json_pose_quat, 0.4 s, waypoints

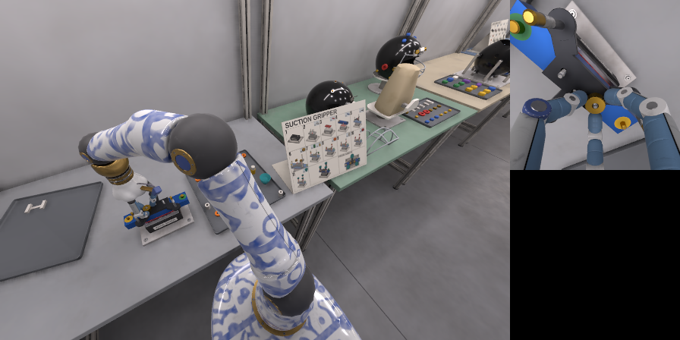R 479 253 119, 0 0 -100, -29 96 0, 24, tips 0 -19 147, 19 10 147, -16 9 147. Base. Head -30 47. Camera 9 111 657, 59 -34 -73, -50 -87 0
{"arm": {"position": [0.479, 0.253, 0.119], "rotation": [0.000, -0.147, 0.989, 0.000], "gripper": 0.024, "thumb": [0.000, -0.019, 0.147], "index": [0.019, 0.010, 0.147], "middle": [-0.016, 0.009, 0.147]}, "base": [0.000, 0.000, 0.000], "head": [-0.524, 0.819]}

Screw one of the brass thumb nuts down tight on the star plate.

{"arm": {"position": [0.480, 0.254, 0.119], "rotation": [-0.001, -0.547, 0.837, 0.000], "gripper": 0.029, "thumb": [0.000, -0.022, 0.146], "index": [0.020, 0.011, 0.147], "middle": [-0.019, 0.011, 0.146]}}
